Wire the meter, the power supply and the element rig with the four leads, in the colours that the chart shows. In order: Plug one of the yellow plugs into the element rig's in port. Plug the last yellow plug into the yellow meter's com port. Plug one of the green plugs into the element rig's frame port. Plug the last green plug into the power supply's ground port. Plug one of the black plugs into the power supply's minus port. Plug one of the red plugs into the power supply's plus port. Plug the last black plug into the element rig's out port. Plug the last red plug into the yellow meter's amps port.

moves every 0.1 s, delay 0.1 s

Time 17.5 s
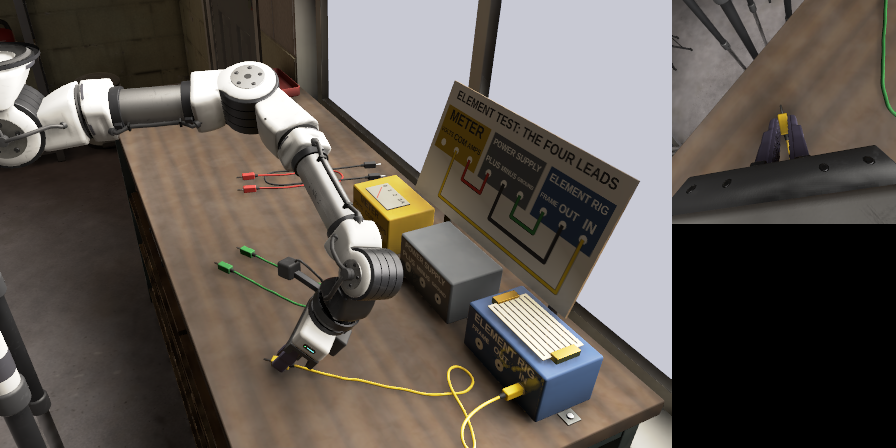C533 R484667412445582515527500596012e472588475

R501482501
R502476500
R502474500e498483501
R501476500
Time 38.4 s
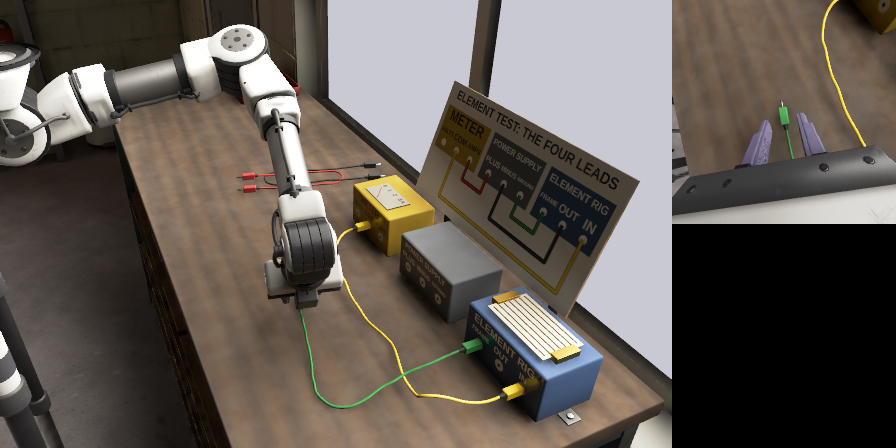C533 R490663445489582556598500520036e467578489

R499510506
R500506504
R500504502
R500502501
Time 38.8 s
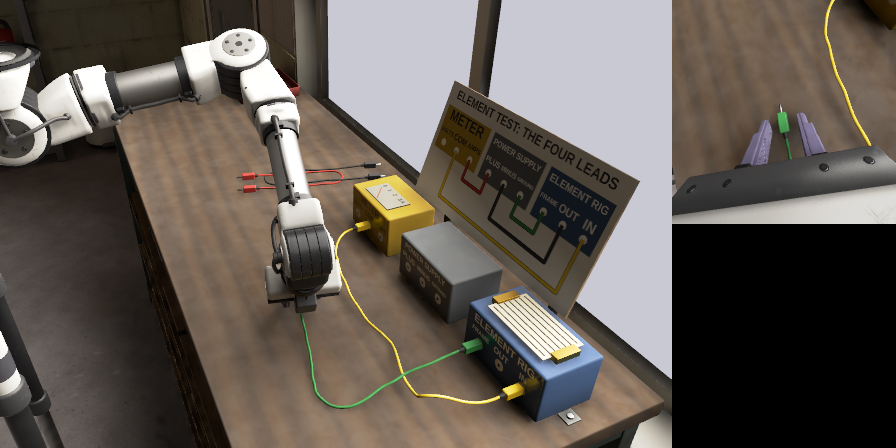C533 R489667447489582556598500519036e467580490

hold
R500500500500500500464
hold
hold
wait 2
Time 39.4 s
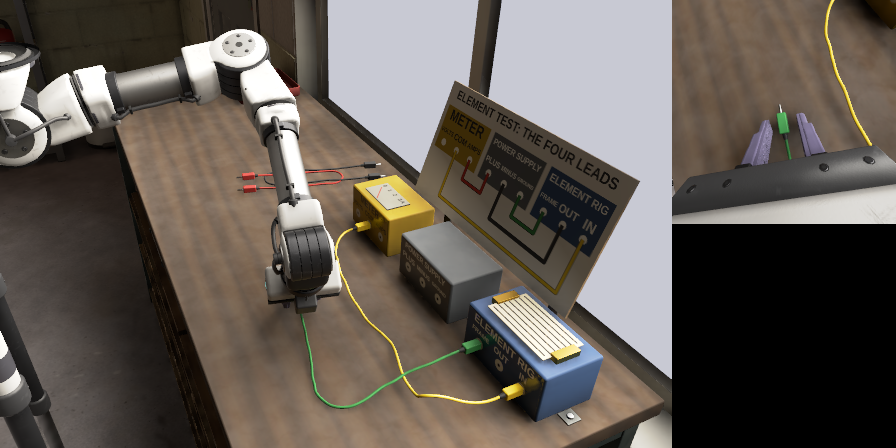C533 R489668447489582556598500519028e467580490

hold
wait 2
R500499500
R500495501
R500490501
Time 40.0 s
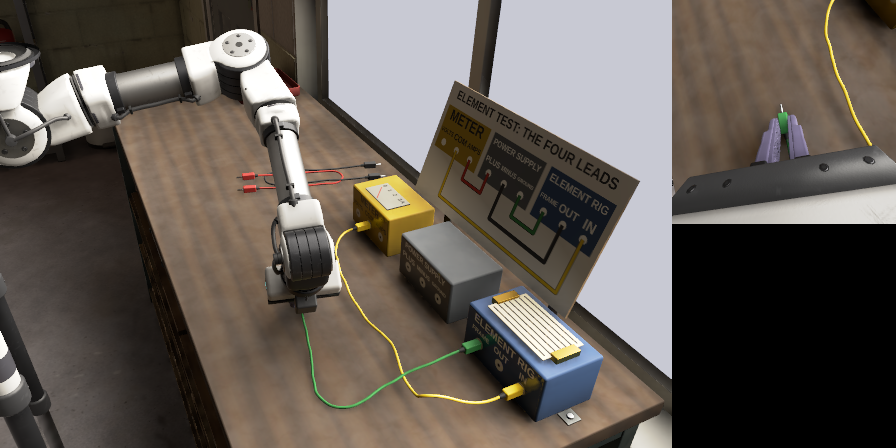C533 R489668447489582556598500519012e467580490

R499483501
R499477501e496485503
R499474501e495482503
R500476501e495483503
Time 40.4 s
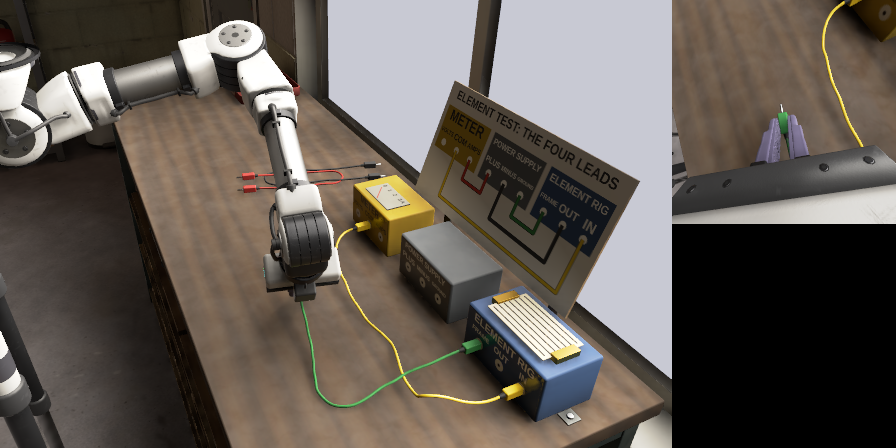C533 R489661448489582556598500519012e466576492

R500485501
hold
R500500500
hold
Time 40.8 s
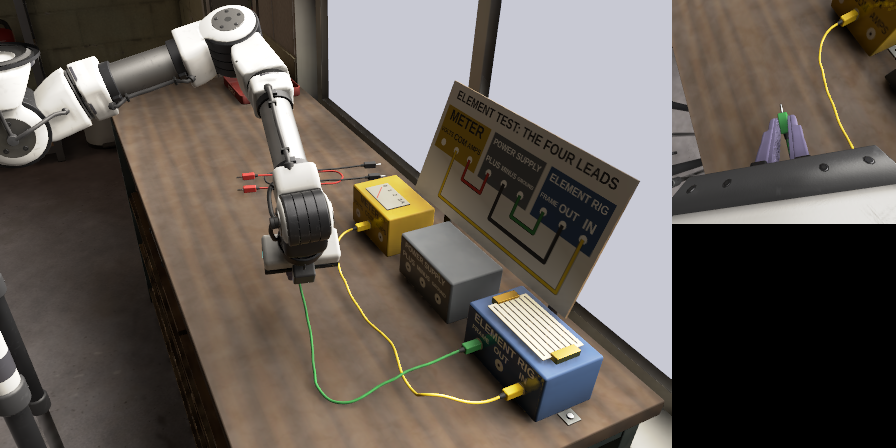C533 R489654448489582556598500519012e464571493

R502499500
R508491497500501500500
R517483494500504500500
R529478490500516500500
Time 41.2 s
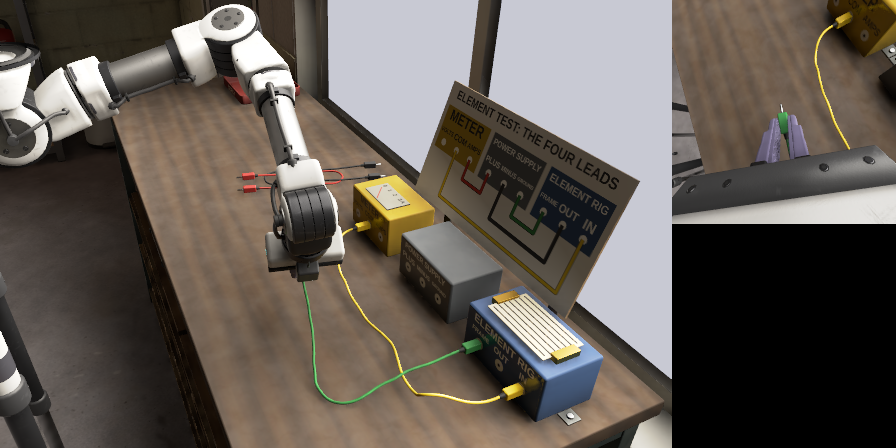C533 R492651447490582557598500518012e464571492

R539479487500529500500e500486487
R544487486500538500500e500489490
R545498486500542499500e499494497
R542511487500544499500e499500503
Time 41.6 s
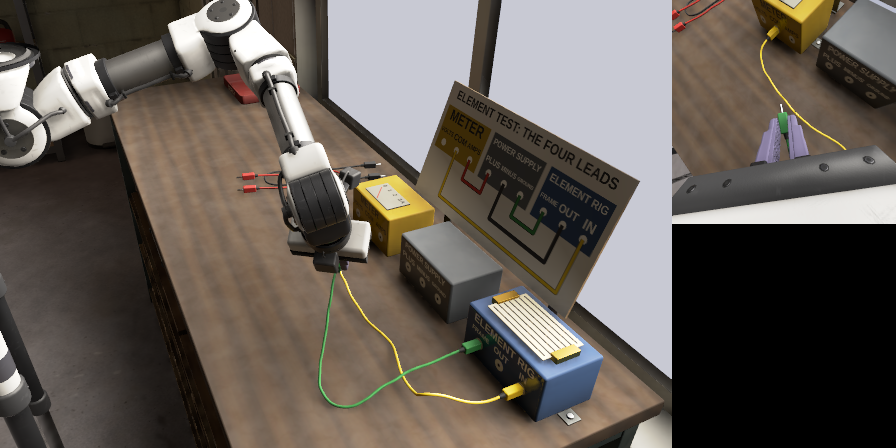C533 R508645442514582555597501474012e465567487

R539521487500544499500e499505508
R537528487499543500500e499511513
R535531489499540500500e499515515
R531528494499530499500e500515511
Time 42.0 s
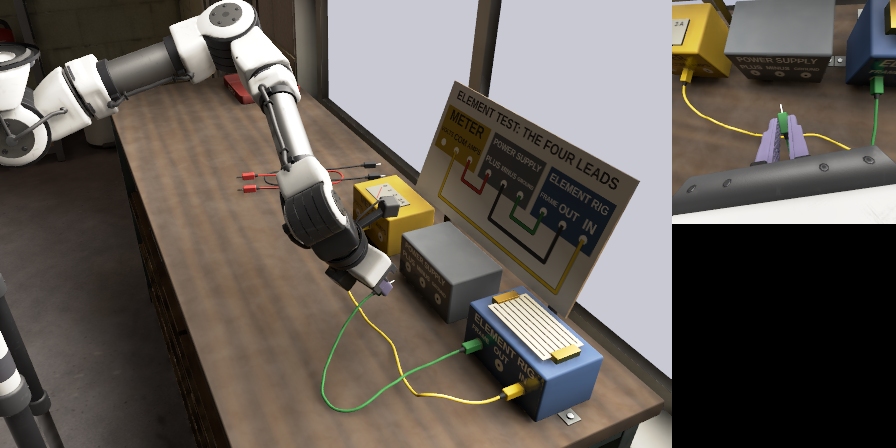C533 R525654437544582536562501422012e465568490

R527521500499518499500
R520512503500509500500
R514506504
R509502503
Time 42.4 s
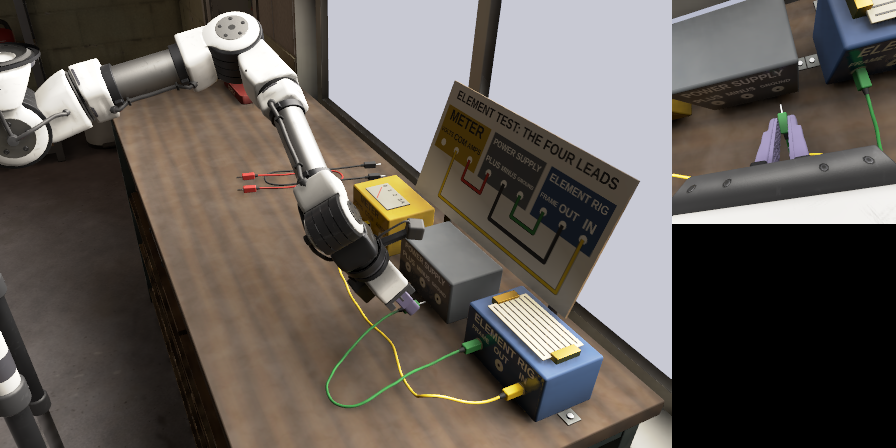C533 R536661436552582525542501409012e465574493

R505501502
hold
hold
R500500500
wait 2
R502500501
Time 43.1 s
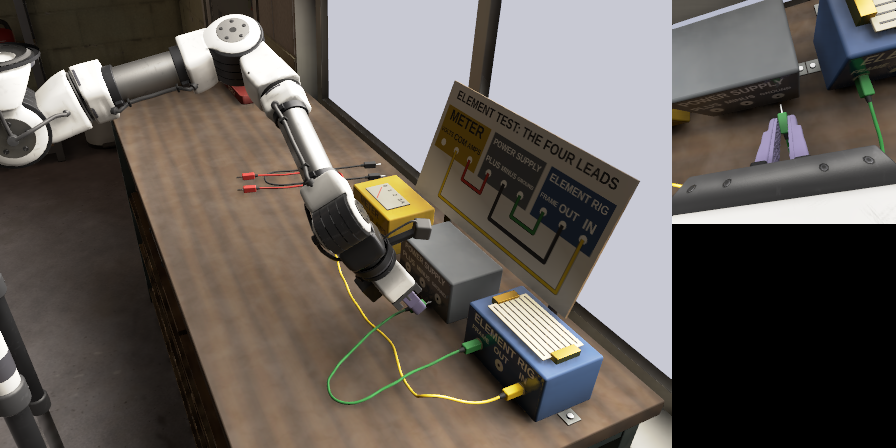C533 R538661437552582524542501409012e465575493

R504500502
R505500502
R505500502
R505500502
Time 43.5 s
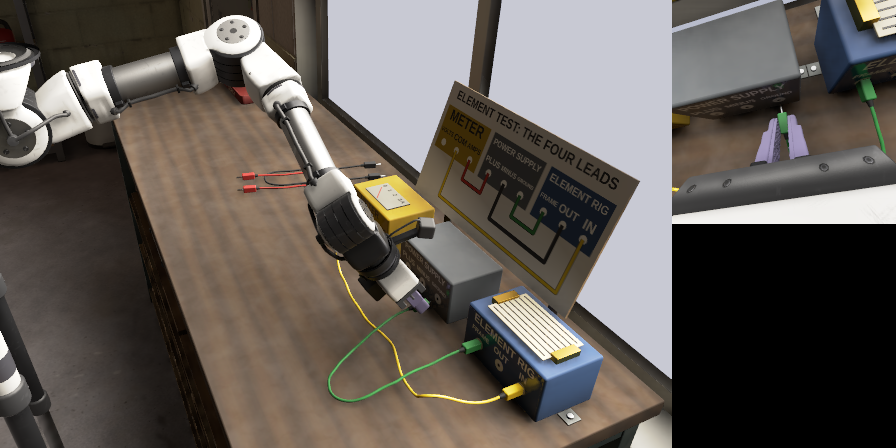C533 R539662438552582524542501409012e465575493

R504499502
R503499502
R503499502
R504500502
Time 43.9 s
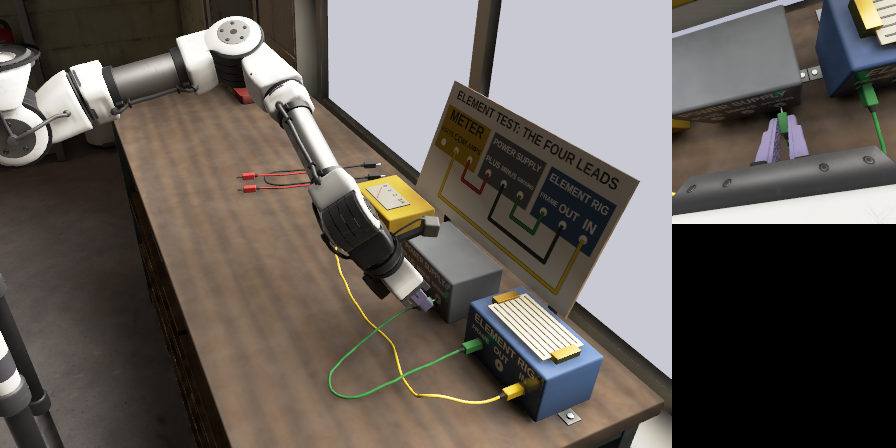C533 R541661439552582524542501409012e465576493

R504500501
R503500501
hold
hold
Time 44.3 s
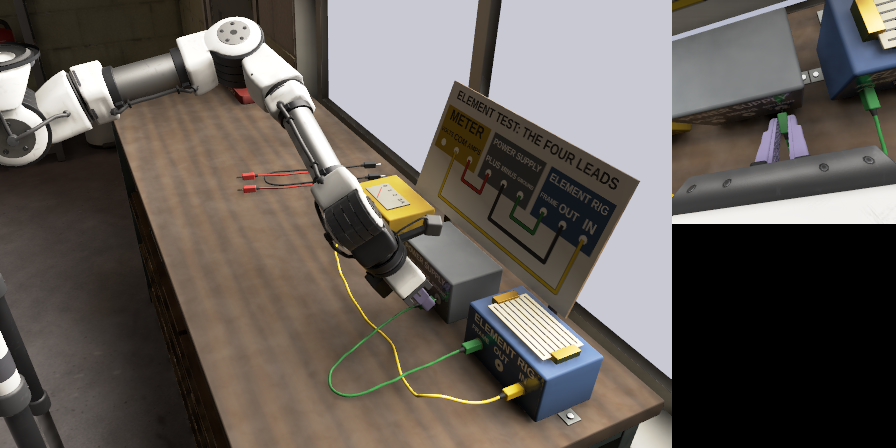C533 R542661439552582525542501409012e465576493

hold
R504500501
R507500503
R509500504
R510500504
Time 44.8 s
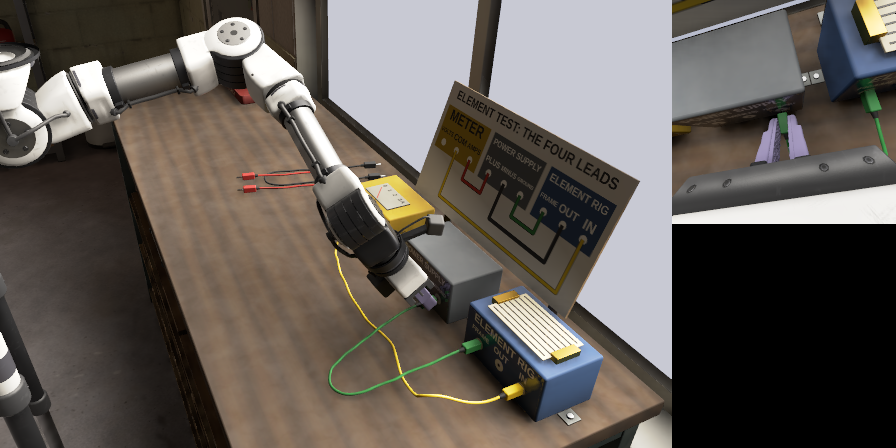C533 R542661440551582525542501409012e465576493

R510500504
hold
R506500502
R503500501e499496500
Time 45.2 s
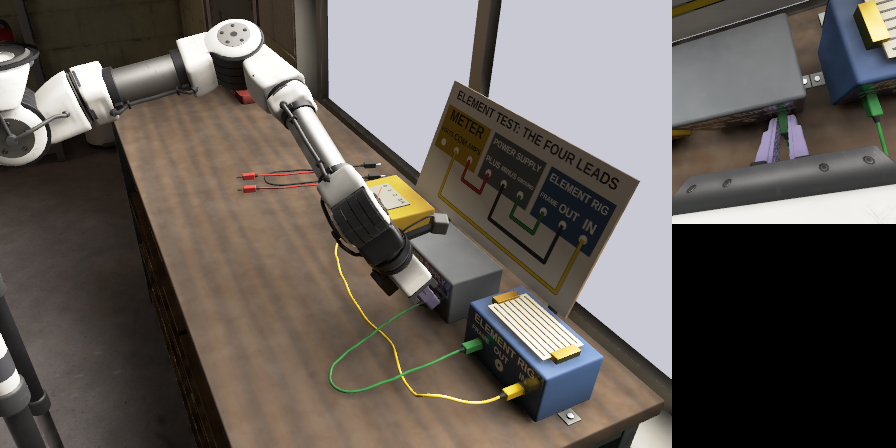C533 R544661440551583524542501409012e465577493

R502500500
R500499500
hold
hold
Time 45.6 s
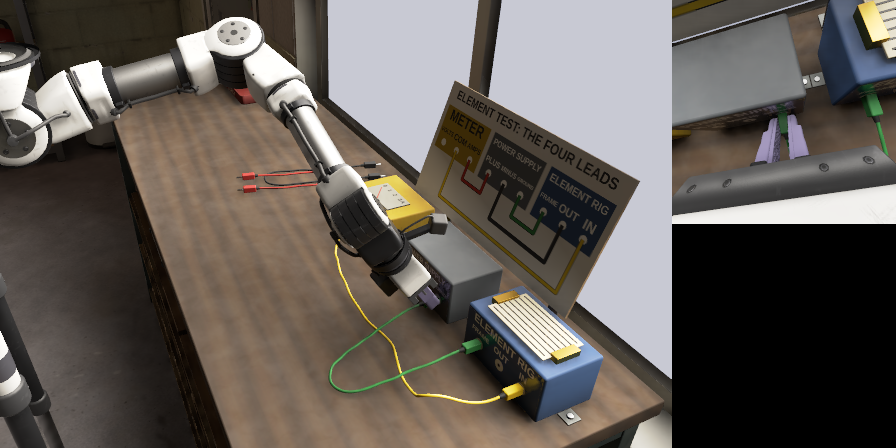C533 R544661440552582524542501409012e465576493

R500499500500500499520
hold
hold
hold
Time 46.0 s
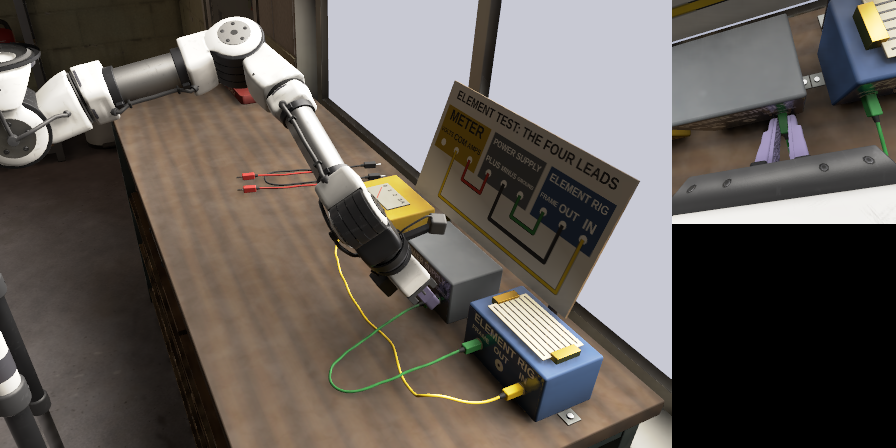C533 R544661440552582524542500409012e465576493

R500499500500500500500
hold
R499499500
R494490499
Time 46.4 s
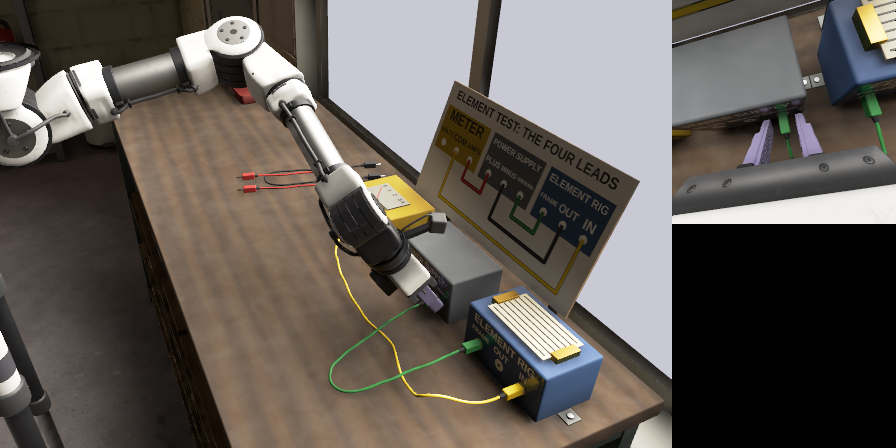C533 R544661440552582524542500409032e465576493

R488478501500500500504
R484467513
R483463530e477477533
R486467546e471486544
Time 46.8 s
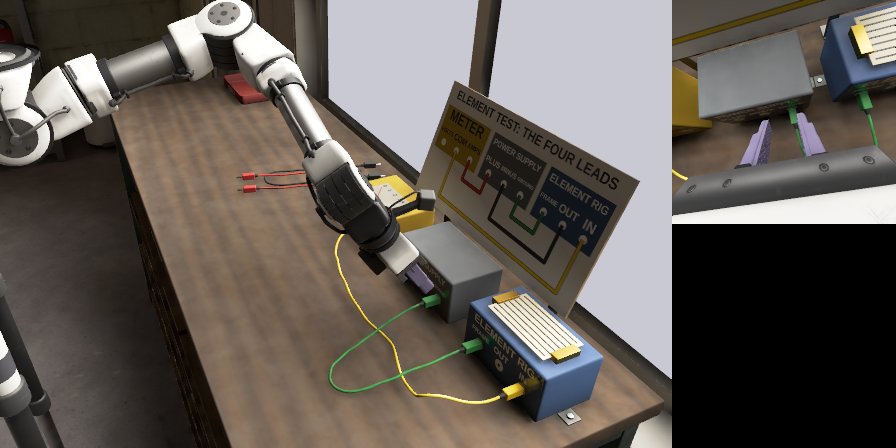C533 R539652442552582524542500409036e462570497

R489475556e467501552
R490483561500501500500e463504551
R490490562500502499500e460499545
R489494562501504499500e457495540
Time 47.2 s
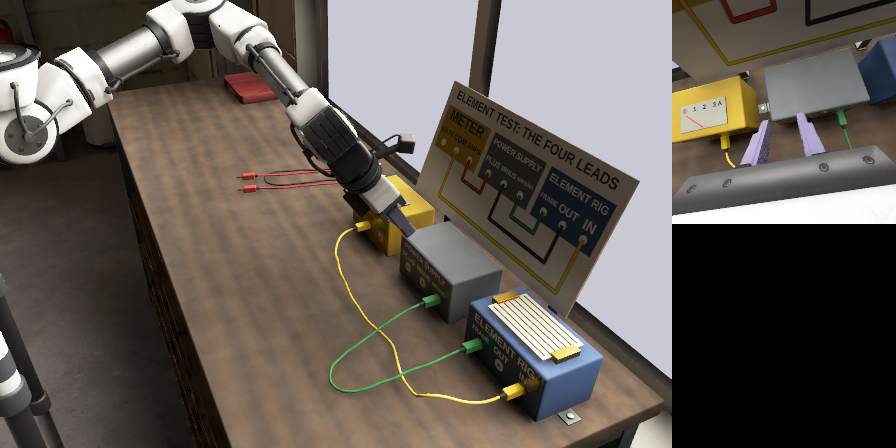C533 R533640468553582523541500409036e448567518

R488496562501505499500e455495536
R487497563501505499500e453497533
R487497563501506498500e450512535
R487498562500506498500e448518533
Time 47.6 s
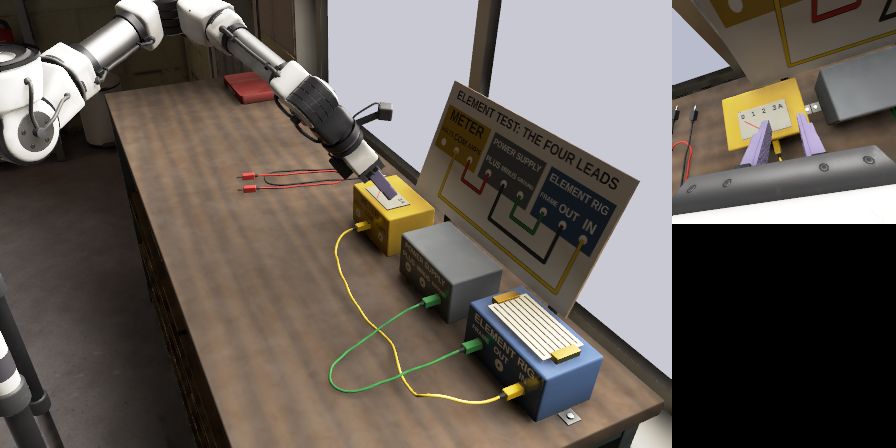C533 R528638495556580521534500406036e428566533

R487501562500506498500e451513525
R489505561501506498500e457508518
R490510560501506498500e462509514
R490512559500506498500e466511511
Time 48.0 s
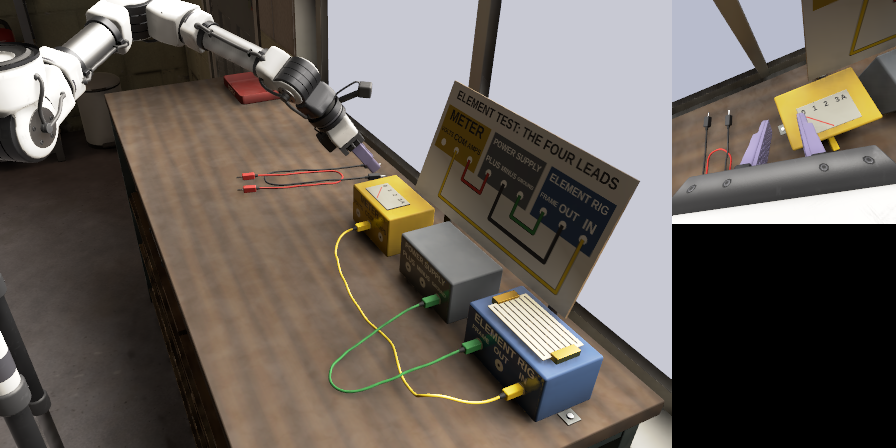C533 R522640521560578516525500403036e408571545

R489515559500505498500e470513509
R489520558500504498500e478510506
R491526555501503499500e486511504
R496528543
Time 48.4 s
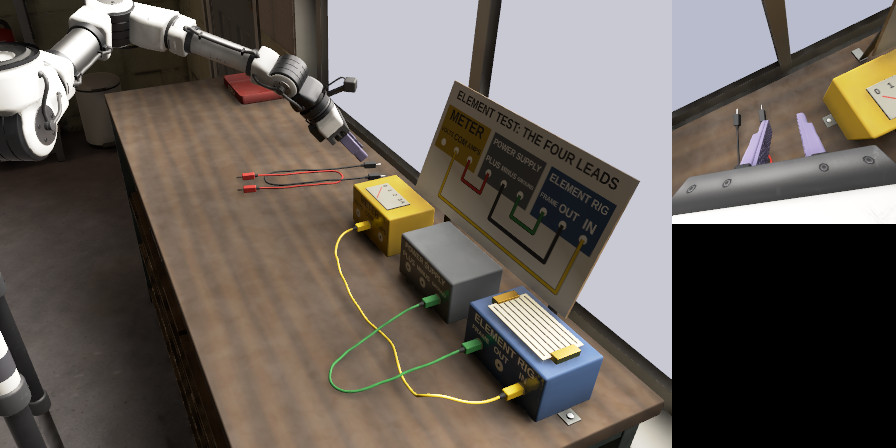C533 R518647546563577511518500402036e395576549

R501526528500501500500
R504519514
R504512506
R503506501
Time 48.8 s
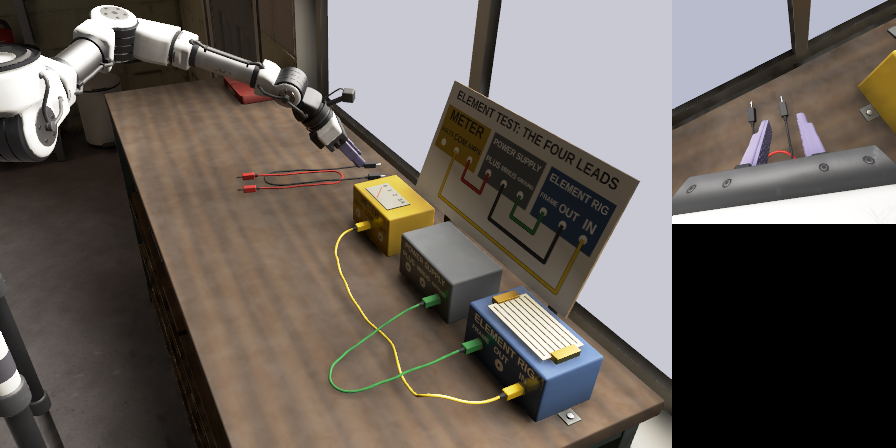C533 R518657557563577510516500401036e395584550

hold
R500500500
hold
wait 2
R506506501
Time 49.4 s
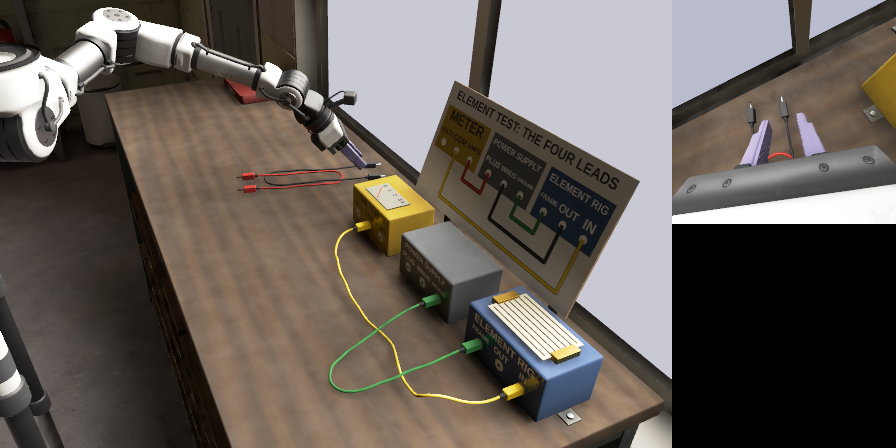C533 R519658557563577511517500401036e396585550

R512513503500499500500
R514518503
R513517502
R510513501
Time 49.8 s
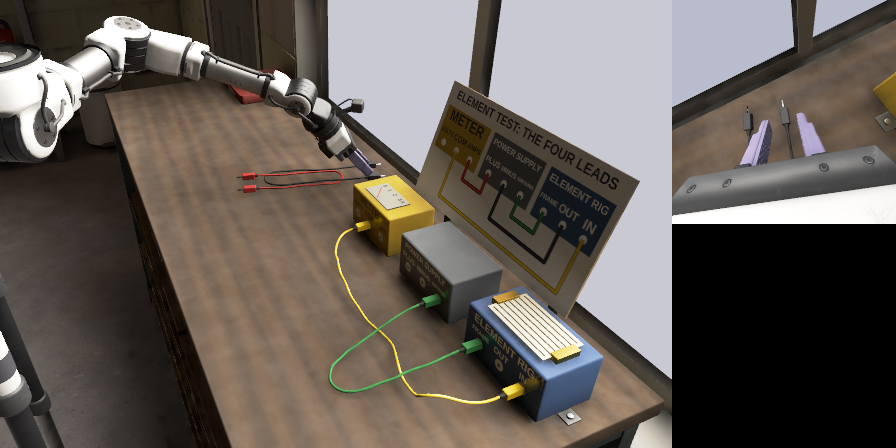C533 R523664559563577511517500402036e400589549

R507508501
R505505500
R504503501
R502501501
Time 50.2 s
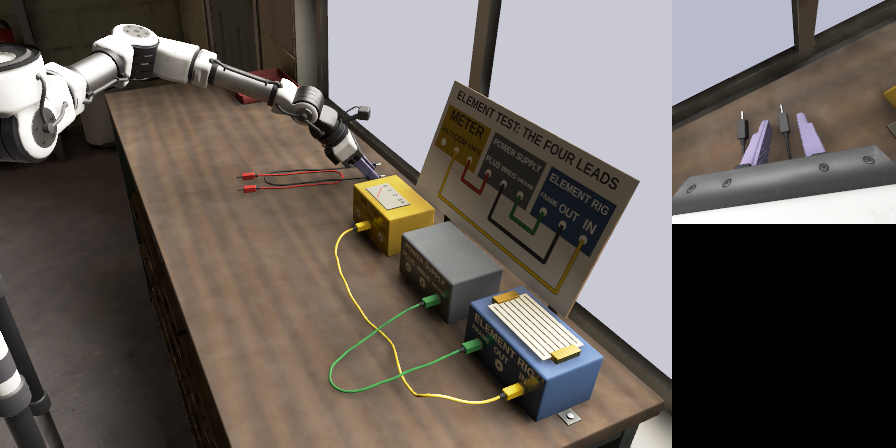C533 R526667559563577511517500402036e404592549

hold
R500499500500500500464
R500500500e501495501
Re501495501
hold
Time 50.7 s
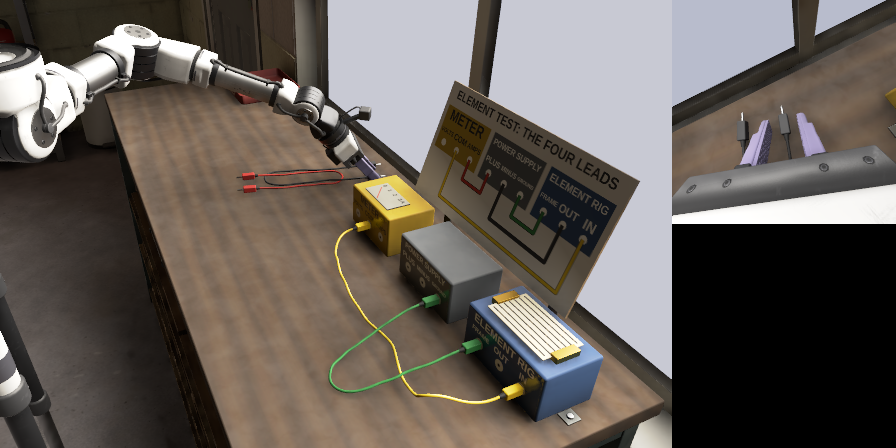C533 R527667559563577511517500402036e404592548

hold
hold
hold
hold
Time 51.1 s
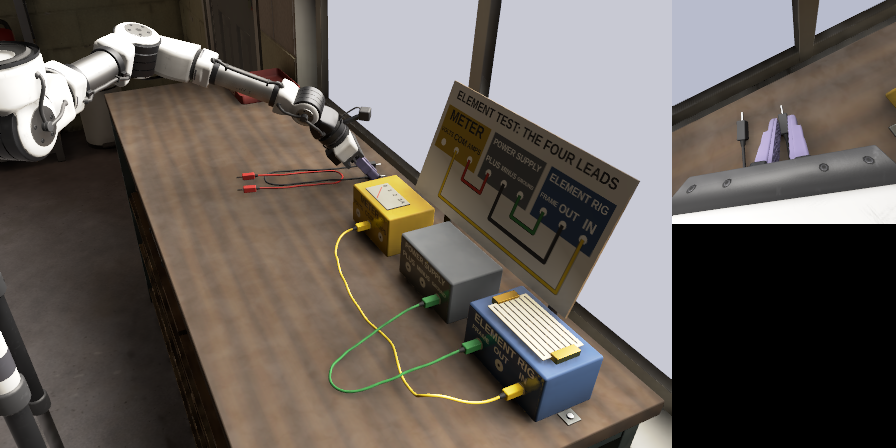C533 R527667559563577511517500402012e405591548

R500499500
R501495500
R501489499
R500482499
R500477500
